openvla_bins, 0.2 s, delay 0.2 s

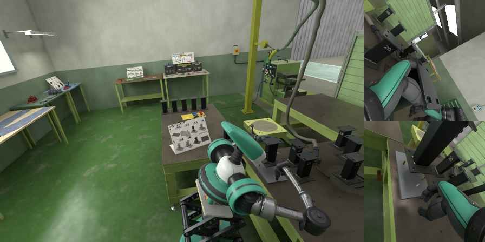R 683 402 1234, 8 89 44, 55 -41 73, 22, tips 15 28 124, 24 66 125, 6 65 126, -10 40 66, -21 39 60. L 698 164 1319, 14 31 -94, -99 9 -12, 69, tips 6 -4 124, 18 -87 125, 3 -88 126, -13 -90 122, -28 -105 102. Base. Camera 1075, -8 -89 -44

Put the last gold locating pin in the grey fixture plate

128 128 128 128 128 128 59 128 128 128 128 128 128 128 128 128 128 128 128 128 128 128 128 133 131 128 128 128 143 128 128 128 128 128 128 128 128 128 128 128 128 128 128 128 128 128 128
